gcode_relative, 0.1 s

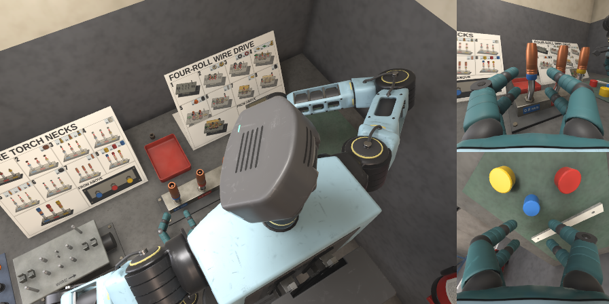R 335 -282 87, -17 -20 -96, 79 -62 -1, 46, tips 19 -31 131, 19 31 131, -19 31 131, -19 -31 131. L 290 150 120, 90 -38 22, -39 -92 0, 42, tips 19 29 131, 19 -30 132, -19 -29 131, -19 29 131. Base. Camera -88 165 1079, 45 -23 -86, -49 -87 -2

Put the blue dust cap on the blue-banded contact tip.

T1 G91 G1 X-0.4 Y0.8 Z-4.3 A0.0 B0.0 C0.0 S46.6
T2 G91 G1 X0.0 Y0.0 Z0.0 A0.0 B0.0 C0.0 S41.9
